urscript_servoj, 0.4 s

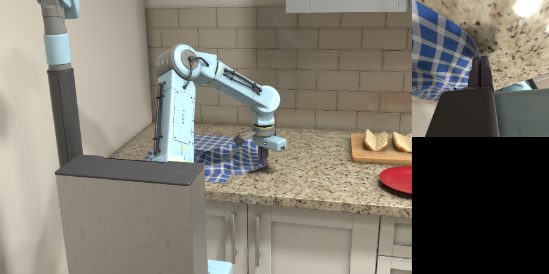R joints -21 36 -52 103 15 69 -33, 531 -128 950, 0 2 -100, -53 -85 -2, 2. Torso joints 459. Base. Camera -974 -385 1541, 91 27 -32, 27 -96 -3
servoj([-0.3591, 0.6211, -0.9156, 1.8013, 0.2633, 1.1965, -0.5694])
rq_move(249)
set_torso([0.459])
set_base([0.000, 0.000, 0.0000])

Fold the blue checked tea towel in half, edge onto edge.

servoj([-0.3736, 0.5975, -0.9278, 1.7655, 0.2106, 1.2538, -0.5491])
rq_move(255)
